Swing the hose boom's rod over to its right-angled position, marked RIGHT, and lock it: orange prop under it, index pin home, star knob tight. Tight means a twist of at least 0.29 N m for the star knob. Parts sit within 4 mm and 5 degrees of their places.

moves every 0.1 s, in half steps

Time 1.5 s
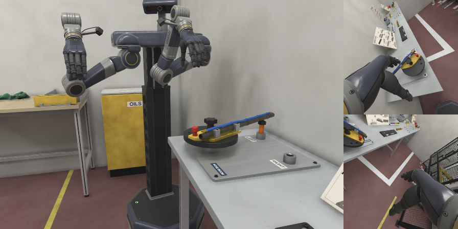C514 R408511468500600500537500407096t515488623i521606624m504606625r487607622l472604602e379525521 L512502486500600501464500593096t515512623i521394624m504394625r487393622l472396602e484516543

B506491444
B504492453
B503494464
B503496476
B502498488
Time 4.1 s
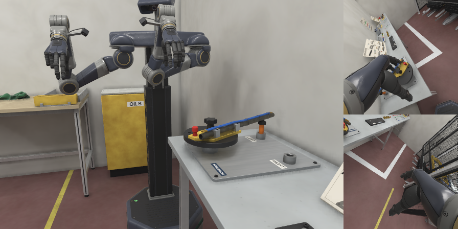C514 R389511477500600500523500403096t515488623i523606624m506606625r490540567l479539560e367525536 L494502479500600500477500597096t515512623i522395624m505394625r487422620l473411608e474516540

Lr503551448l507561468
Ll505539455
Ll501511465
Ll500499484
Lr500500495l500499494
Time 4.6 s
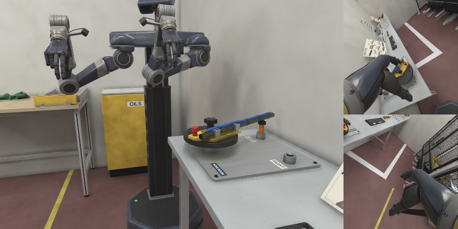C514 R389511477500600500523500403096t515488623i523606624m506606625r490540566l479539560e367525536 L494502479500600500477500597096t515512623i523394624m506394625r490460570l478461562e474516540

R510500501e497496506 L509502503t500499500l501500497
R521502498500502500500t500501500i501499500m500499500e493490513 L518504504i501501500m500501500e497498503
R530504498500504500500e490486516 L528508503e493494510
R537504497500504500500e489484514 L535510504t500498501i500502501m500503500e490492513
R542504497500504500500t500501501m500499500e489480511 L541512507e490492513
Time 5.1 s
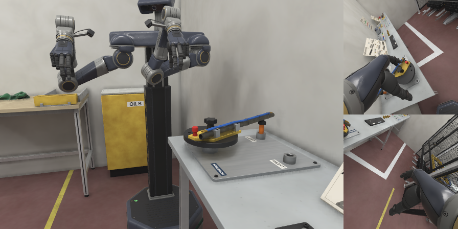C514 R396512475500600501521501402096t515489623i524604624m506606625r490540566l479539560e365522538 L501504479500600500477500597096t515511623i524396625m506396625r490460566l479461560e472515541

R547506495500506500500t501502501i500499501m500498500e490478507 L545514508500498500500t500497501i500502501m500503500e490490510
R552508493497506500500t500502501e489470506 L550516507i500502501e490484513
R558510490499506499500t500502501i500498501e489466500 L555516504i500501500e487474513
R562510491500506500500m500498500e497474480 L559516505t500496501m500502500l500500499e486468509
R565510491500506500500t500501500m500499500e504482462 L561520507499498499500t500486502i500505501m500507500r500499498l500500498e492472506
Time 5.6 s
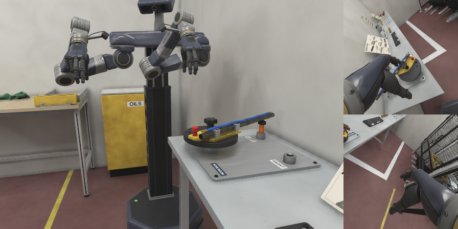C514 R412515472500600500515500401096t515491624i524603625m506603625r490540566l479539560e362514537 L515509480500600500477499597093t515506625i524398625m506399625r490460566l479461560e469508544

R568510488499506499500t500504501m500498500l500500499e503472463 L564522509t500497500i500501500m500501500r500499500l500500499e504486493
R571512488499508499500t500512502i499495501m500495500r500501498l500500498e501456465 L568520511t500486502i500508502m500507501r500499498l500500499e515494476
R573512491500508500500t500503501i499500500m500498500r500501500l500500499e510454453 L571520508500498500500t500504498i500502499m500501500r500500501l500500501
R576512491500508500500t500511501i500496501m500494500r500500499l500500499 L571522508t500495501i500503501m500506500r499500500l500499500
R581512490499508499500t500496498i500499499m500499500r500500501l500500501 L571522508t500486500i500506501m500509500r500500498l500499498
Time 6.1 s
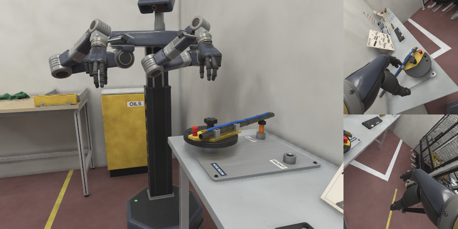C514 R432519469500600500507500400082t515501626i523600626m506598625r490540565l478539559e365504524 L534515482500600500475500597078t515497626i524404626m506406625r490460566l479461559e473505537

R581514490500508500500t500504500i500497500m500496500r500500499l501500500 L574522508t500503499i500500499m500500499r500500501l500500501
R582514488500508500500t500513501i500492501m500491500r500500497l501501498 L574522508500498500500t500496500i500502500m500502500r500500499l500501500
R583514487499510501500t500502500i501500500m500498500r500500501l500500501e553468423 L571522508t500509498i500496498m501498500r500500502l500501502e532490459
R585514488499510501500t500505500i500497500m500497500r500500499l500500499e555446430 L568520508t500503499i500501499m501502500
R586512490499508499500t499489498i500504499m500503500r500500502l500500502e565442437 L568520508t500503499i500501499
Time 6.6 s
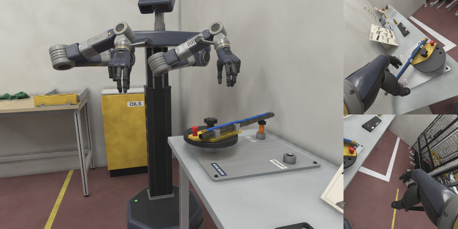C514 R454523464499600500499500400072t515506626i524595626m506593625r490540565l479539558e378494503 L553522483500600501475499597074t515497625i524406625m507409625r490460566l478461560e482503525

R588512488499508499500t500494499m500501500e572466436 L565520508499498499500t500499500i500504500m500502500
R586514487500510500500t500494499i500502499m500501500e583482436 L564522507t500497500i500502500m500502500
R586514487500510500500t500500499i500497499e589490441 L562520505500498500500t501485500i500507501m499508500r500500498l501499498
R585514485499508499500i500496500m500499500e586492453 L559518508t500498500i500502500m500502500r500500499l501500500
R582516488499508499500t500499500i500499500 L555514510t500488499i500508500m500507499r500500498l500500498
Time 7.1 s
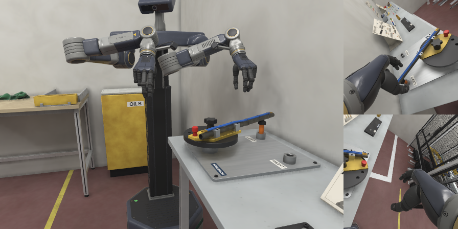C514 R478528460500600500490500400078t515501624i524594625m506593625r490540566l479539560e401487486 L570527485500600501473499596061t515489625i524412626m506414625r490460565l479461559e495502515

R581514490500508500500t500509501i500496501m500493500r500500499l500500499 L551514508t499504499i500498499m500501500r500500501l500500501
R579514491500508500500t500503500i500496500m500497500r500500501l500499500 L545512505t500501500i500499500
R578514490500508500500t500513500i500494500m500495499r500500499l500500499e585502480 L541514507500498500500t500505500i500501500
R572514490500508500500t500499500i500499500m501500500r500500501l501500500e581498487 L533512507
R569514490497508500500t500499500 L527510507
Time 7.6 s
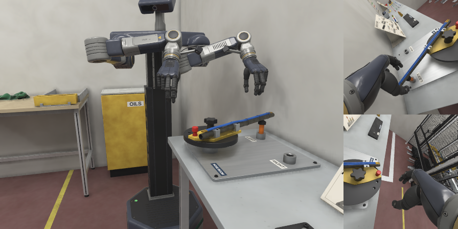C514 R500532456499600501482501402066t515508625i524590626m506588625r490540566l479539559e424487479 L581531486500600501473499596060t515490624i523415626m506416625r490460566l479461560e505502509

R566512490499508499500i500499500m500500501 L518506504
R565512488499506499500t500498499i500501499m500499500
R561512487499506499500t500500499i500501500 L500498503
R556510488499506499500t500510500i500497500m500494499r500500498l500500499e562504505
R554510491500506500500t500502500i500496500m500499500r500500499l500500501e561498509
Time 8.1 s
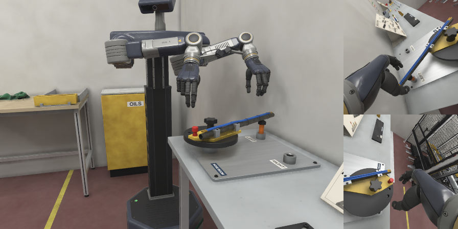C514 R517535452499600500476500403062t515510624i524588626m506585625r490540565l479539559e444489479 L583532486500600500473500596060t515490624i523416626m506416625r490460566l479461560e508502508

R551508494500506500500t500508500i500495500m500497500l500500499
R547508495499504499500t500497500i500499500m500501500r500500501l500500501
R541506495499504499500i500499500
R534506497499504499500
R530504498
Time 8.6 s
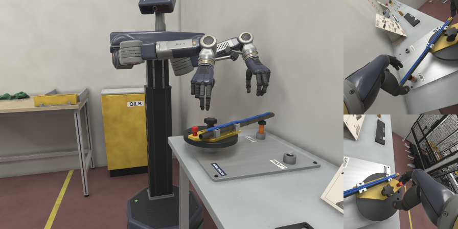C514 R529538450500600500472500404062t515509624i524585625m506586625r490540566l479539560e457491483 L583532486500600500473500596060t515490624i523416626m506416625r490460566l479461560e508503508

R520502500500502500500
hold
R499498501
hold
hold
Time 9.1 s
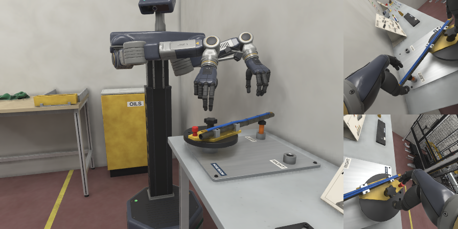C514 R531538450500600501471500404062t515508624i524585625m506586625r490540566l479539560e461491484 L583532486500600500473500596060t515491624i523416626m506416625r490460566l479461560e508503508

hold
hold
R497496503 L497498503
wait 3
R500504500
R501508499t500501500
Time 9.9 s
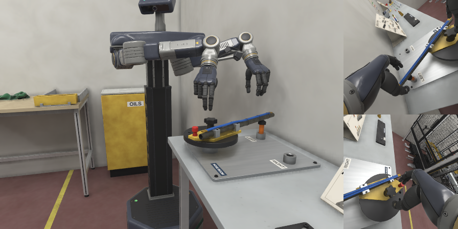C514 R531538450500600500471500404062t515508624i524585625m506586625r490540566l479539560e461491484 L583532486500600500473500596060t515491624i523416626m506416625r490460566l479461560e508503508

R503510497499500499500m500499500
R501514496m500500501
R500518497i500499500m500499500
R501518499
R500518500m500499500
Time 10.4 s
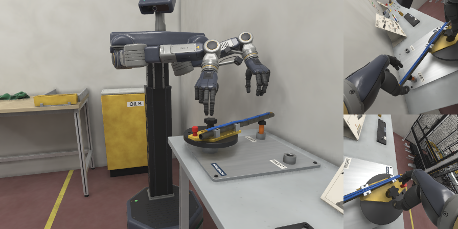C514 R532542449500600500471500404061t515509624i524585625m506585625r490540566l479539560e461493484 L583532486500600500473500596060t515491624i523416626m506416625r490460566l479461560e508503508

R499520501t500501500e503504500
R499522501i500499500m500499500
R499522504
R499520504
R499516501
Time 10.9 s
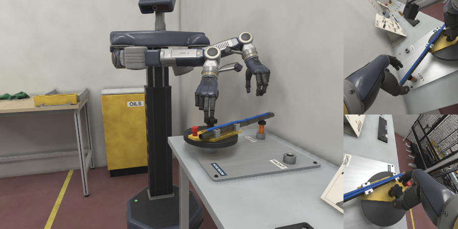C514 R532548449500600500471500404059t515510624i523584625m506584625r490540566l479539560e461496484 L583532486500600500473500596060t515491624i523416626m506416625r490460566l479461560e507503508

R499512501
R499508501
hold
R497500503
hold
hold
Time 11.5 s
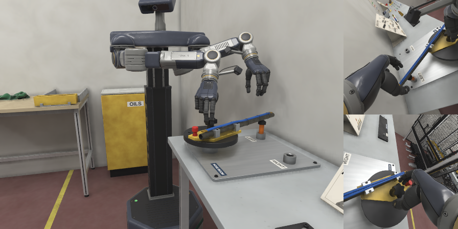C514 R532551449500600500471500404059t515510624i523584625m506584625r490540566l479539560e461497484 L583532486500600500473500596060t515491624i523416626m506416625r490460566l479461560e507503508

R499498501t500504500i500496500m500496500
R499496501t500505500i500495500m500495500
Ri500495500m500495500
Rt500504500i500495500m500495500
Rt500504500i500495500m500495500
Rt500504500i500499500m500499500
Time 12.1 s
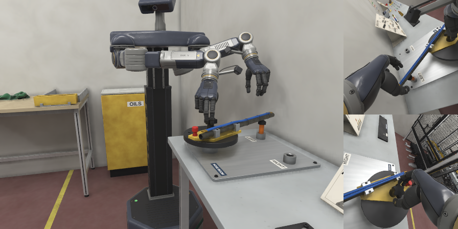C514 R532550449500600500471500404046t515516624i524577626m506577625r490540566l479539560e461497484 L583532486500600500473500596060t515491624i523416626m506416625r490460566l479461560e507503508

Rt500504500i500501500m500501500
Rt500504500
Rt500504500
Rt500504500
Rt500504500
Rt500504500
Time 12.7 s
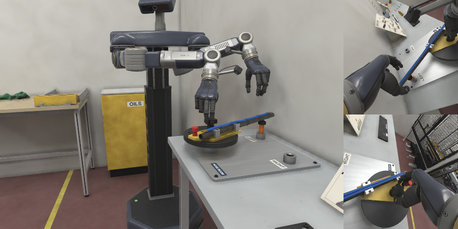C514 R532550449500600500471500404041t516522625i524579626m506578625r490540566l479539560e461497484 L583532486500600500473500596060t515491624i523416626m506416625r490460566l479461560e507503508

Rt500508498i500495499m500495499r500500499l500500499
R499500501500494500500t501522493i499487498m500488497r500500497l500500498
R499500501500488500500t503535486i498480496m499481494l501500497
R499498501500484500500t504536485i498480496m499481494r500500497
R499498501500480500500t504536484i498479495m500480493r500500497l501501497
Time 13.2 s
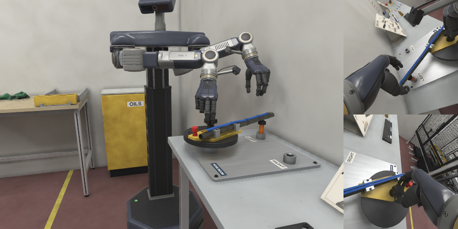C514 R532551449500600500480500402034t516526624i524576625m505576625r490540563l479539557e459497483 L583532486500600500473500596060t515491624i523416626m506416625r490460566l479461560e507503508

R499498501499480499500t503536485r500500497
R499496501499480499500r500500497l500500498
R500496500500482500500r500500497l500500498
R501498501500486500500e487492496
R500498503r500501497l500501498 L500498503
